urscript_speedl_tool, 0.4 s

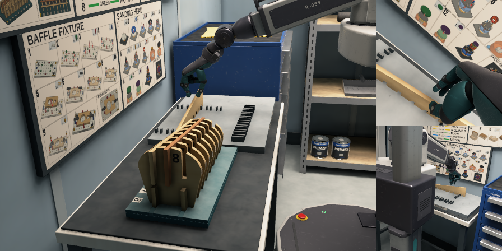R 3 407 1368, 0 100 0, -97 0 26, 19, tips 15 30 122, 23 64 123, 6 65 123, -8 31 78, -18 33 70. Base. Camera 518, -1 36 93, 100 4 0

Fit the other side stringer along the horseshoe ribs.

speedl(in_tool([0.001, 0.006, 0.005, 0.00, 0.00, 0.00]), a=5)
rq_move(202)
set_thumb([0.000, 0.000, 0.000])
set_index([0.000, 0.000, 0.000])
set_middle([0.000, 0.000, 0.000])
set_ring([0.000, 0.000, 0.000])
set_little([0.000, 0.000, 0.000])
set_base([-0.001, 0.000, 0.000])
